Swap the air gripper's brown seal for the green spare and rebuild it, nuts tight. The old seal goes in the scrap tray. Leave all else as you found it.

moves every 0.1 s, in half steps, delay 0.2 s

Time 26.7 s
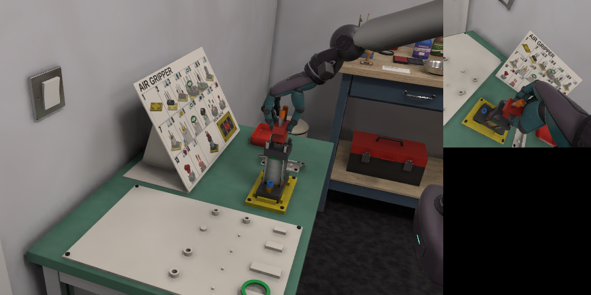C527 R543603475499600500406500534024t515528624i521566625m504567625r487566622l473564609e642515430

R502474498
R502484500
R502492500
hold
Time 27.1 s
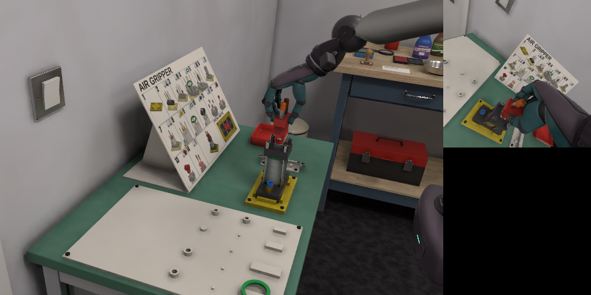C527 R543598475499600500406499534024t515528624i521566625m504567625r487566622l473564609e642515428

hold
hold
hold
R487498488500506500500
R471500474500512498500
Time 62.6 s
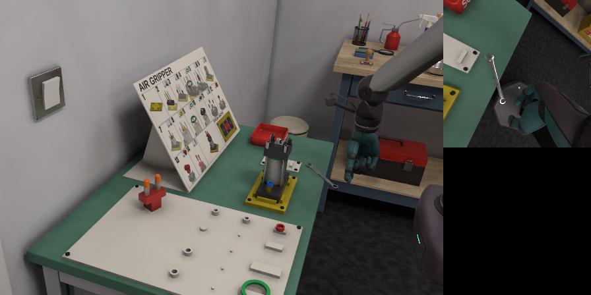C527 R594643484471576442540565565011t515527623i516561624m507544572r490540565l479539558e634517449

R508518503460490527500t499501500
R506520503458490527500r500500501
R506520503458490527500
R504522502458494525500
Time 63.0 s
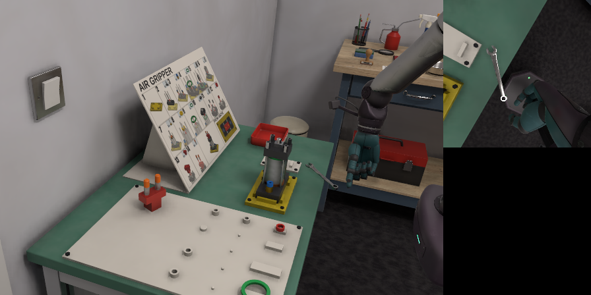C527 R595645483465556425527583550011t515528624i515565625m507544574r490540566l479539559e636521463

R504524502457496523500
R502524502455500522500
R502526502455500520500
R500526502457500521500
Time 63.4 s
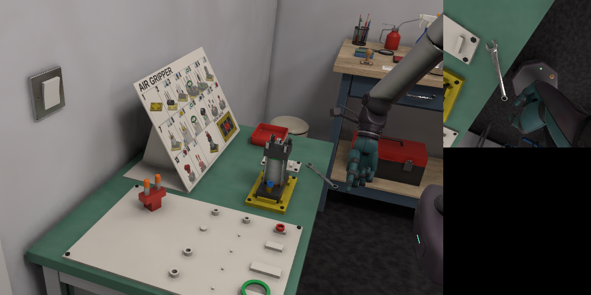C527 R595648483461532413514595529012t515528624i515565625m507544574r490540566l479539559e639530479

R498526502459500519500
R498522502466500516500
R498516500474500511500
R498508498485500506500
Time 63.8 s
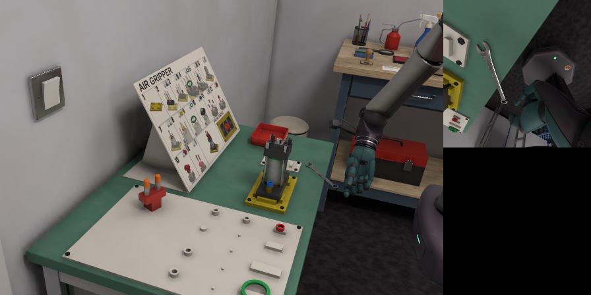C527 R595651484459507409503600506012t515528624i515565625m507544574r490540566l479539559e642542493

R500504498
hold
hold
hold
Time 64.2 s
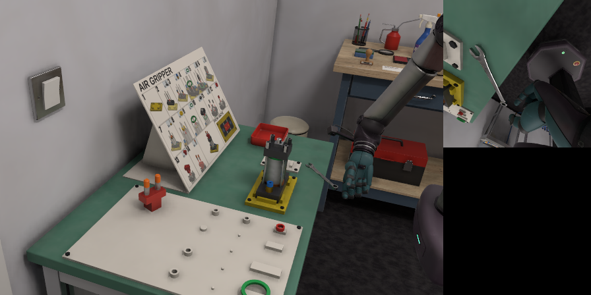C527 R594652484459500409500600500012t515528624i515565625m507544574r490540566l479539559e643546497

hold
hold
hold
hold
R499498496
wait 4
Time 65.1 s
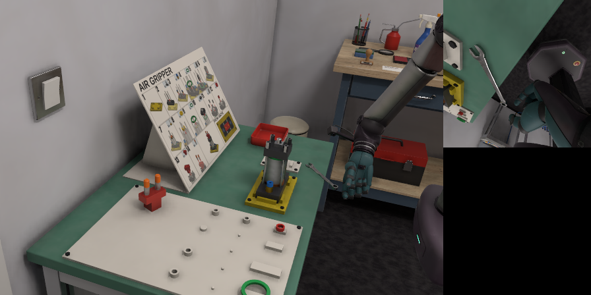C527 R594652484459500409500600500012t515528624i515565625m507544574r490540566l479539559e643546497

R490500503
R479498507500502502500
R472498511
R472498511e495508507
R474498511e495508507
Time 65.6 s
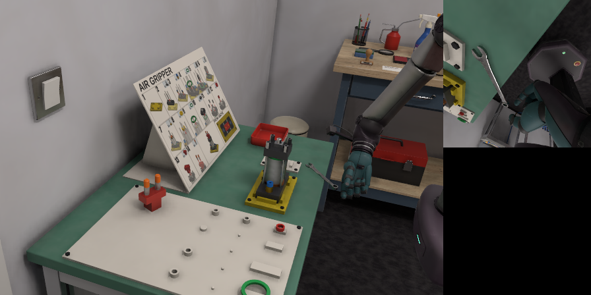C527 R592652484459500409500600500012t515528624i515565625m507544574r490540566l479539559e642546497

R477498509
R483498506
hold
hold
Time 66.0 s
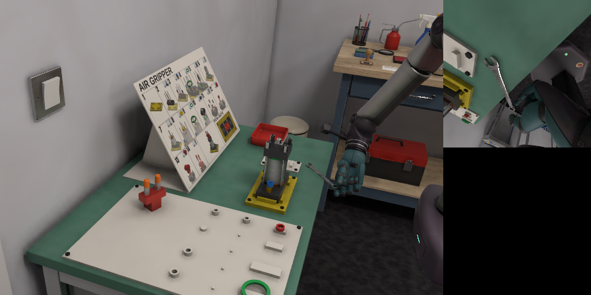C527 R588652486459500409500600500012t515528624i515565625m507544574r490540566l479539559e641547498

hold
hold
Rt500504500i500495500
hold
Ri500495500
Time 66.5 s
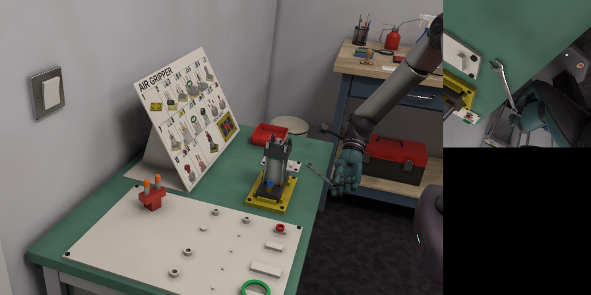C527 R587652487458500409500600500011t515529624i515565625m507544574r490540566l479539559e641547499

Rt500503500i500495500
Rt500503500i500495500
Ri501495500
Rt500503501i501494500
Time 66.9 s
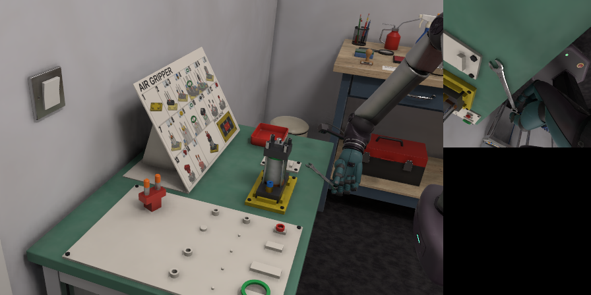C527 R587652487458500409500600500003t515533624i516558626m507544574r490540566l479539559e641547499

Rt500503501i501494500
Rt500504500
Rt500506499i500497499
Ri500495498
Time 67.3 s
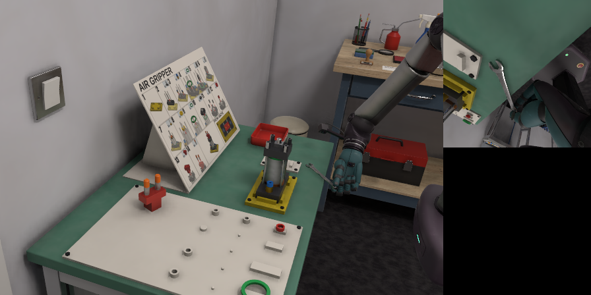C527 R587652487458500409500600500000t515536625i517553626m507544574r490540566l479539559e641547499

Rt501510497i502491497m500500498r500500498l500500499
Rt501515495i502487495m500500497r500500497l500500497
Rt501516494m500500497l501500497
Rm500500497r500500497
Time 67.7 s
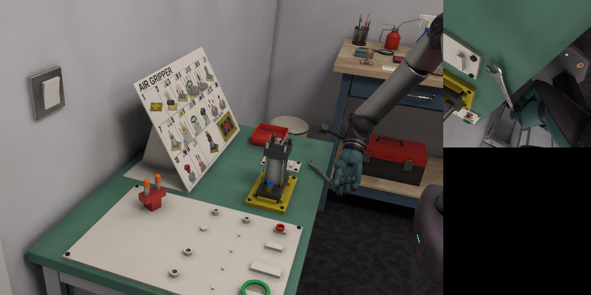C527 R587652487458500409500600500000t515536625i517550625m507544572r490540565l479539558e641547499

Rm500500497r500500497l501501498
Rt502512496i501495498m500500497l500500498
Rt502508498i500498500m500500497r500500497l500500498
Rm500500497l500500498
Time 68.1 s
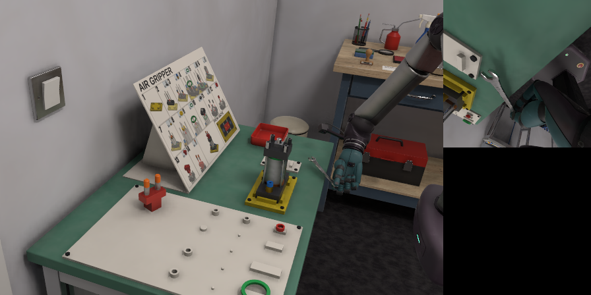C527 R587652487458500409500600500000t514535625i517549625m507544569r490540561l479540555e641547499

Rt502510497r500501498
Rl500501499
R500492498
R500480498
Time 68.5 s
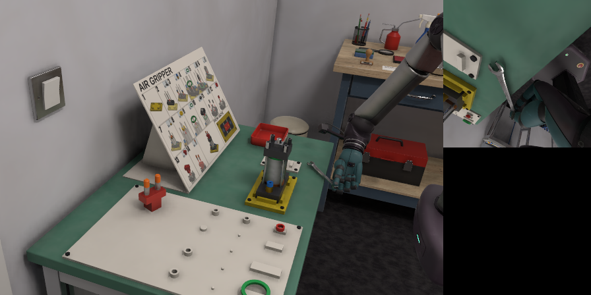C527 R587652487458500409500600500000t515536625i517551625m507544566r490541559l479540553e641547499

R500460498
R501438496
R504418482502492500500
R511404463502476500500i501494498r500501500
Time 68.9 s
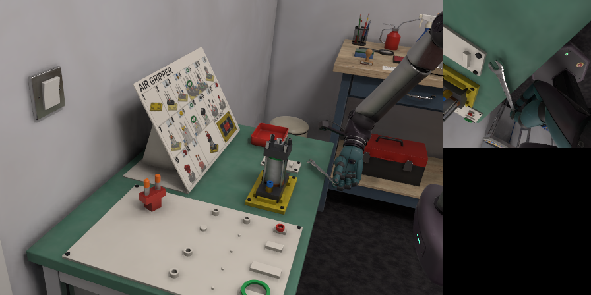C527 R587647487458500409500600500000t515537624i517551626m507544566r490541559l479541553e641544496

R515398445502462502500t500510497i501493497r499501499
R515396433502454502500t501511497i502491497m500501498l500501499
R505404430501452504500t501513496i502491497r500501498
R491416432501454504500t502515495i502490496r500501498l500501498
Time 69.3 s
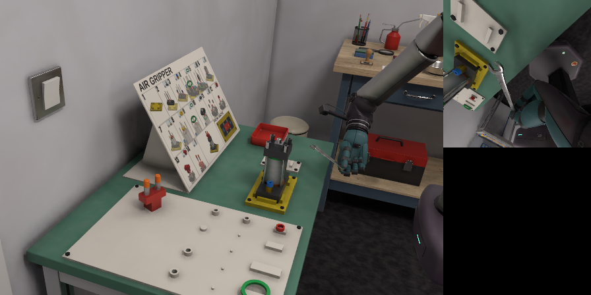C527 R590631479473501404499600501000t515536625i517550625m507544565r490542558l478541553e640534485

R474430436501458504500i501489496m500500499
R460440438501460504500m500500499e478482467
R451452443501462504500r500501499
R448462447501466504500
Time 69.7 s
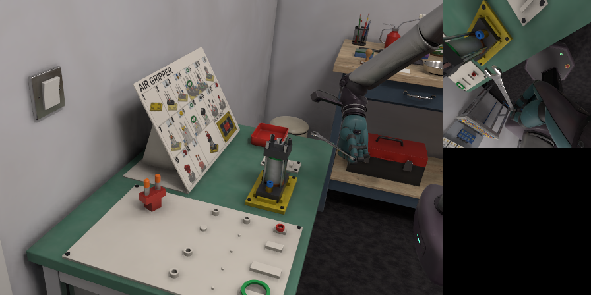C527 R587619469497502400497600502000t515536625i517550625m507545563r490542556l478542551e636528476

R457482458502472502500
R471508474
R488522486
R497520496
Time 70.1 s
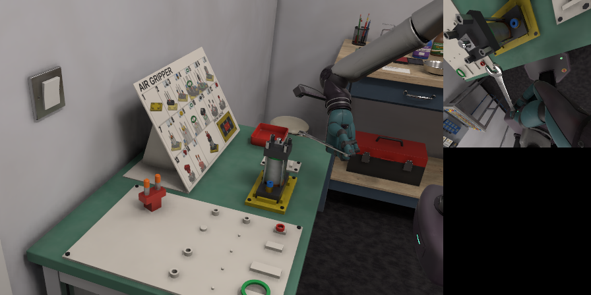C527 R581615462514503401495600502000t515536625i517550625m507545563r490543556l478542551e632528475

R500510498500500502500t501511497i501494498
R500504498t501508498i501497499
Rm500500501r500499501l501499501
Rm500499502r500499502l501499502
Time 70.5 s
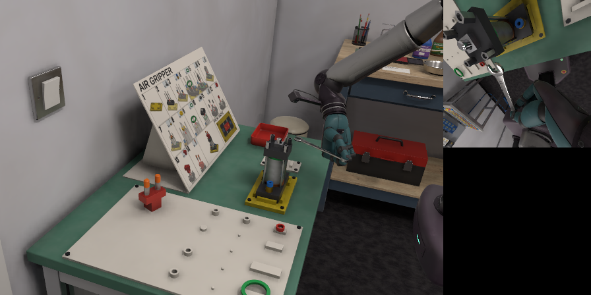C527 R580618462515503401495600502000t515537625i517551625m507545563r490543556l478542551e631529477

hold
hold
R500500498502498496500
R498502498505496493500
R494502499505496493500
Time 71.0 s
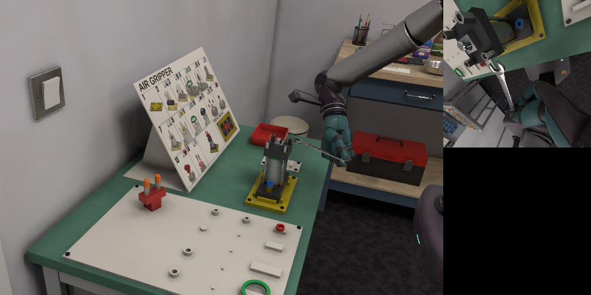C527 R580618462514503401495600502000t515537625i517551626m507544565r490542558l479541553e631529477

R492502501505496495500
R490502503502498496500
R487500504
R485500504
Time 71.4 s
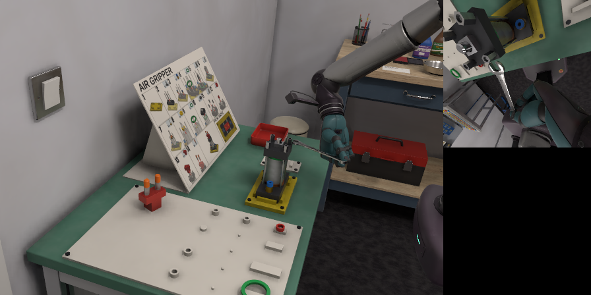C527 R579619462517504401498600504000t515537625i517551626m507544565r490542558l479541553e629529477

R485498504
R490498503
hold
hold
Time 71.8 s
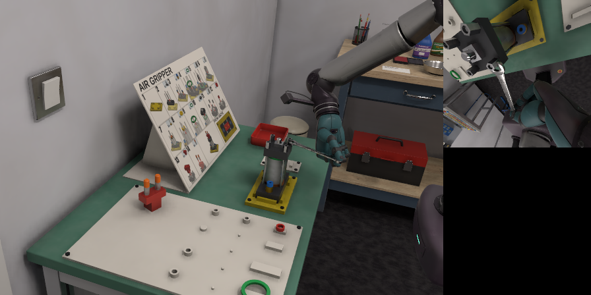C527 R576619463517505402499600504000t515537625i517551626m507544565r490542558l479541553e627530478

hold
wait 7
R505504505501494504500
R509510509503488508500
R510514517504480513500
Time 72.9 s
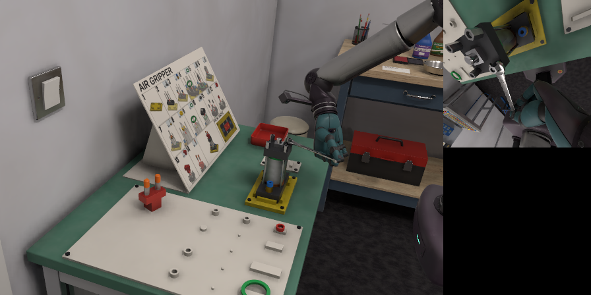C527 R576619463517505402499600504000t515537625i517551626m507544565r490542558l479541553e627531478

R511514524504474515500
R509508525503472510500
R509504523501476506500
R508502517502484502500t499510497i500495498m500500501r500500501
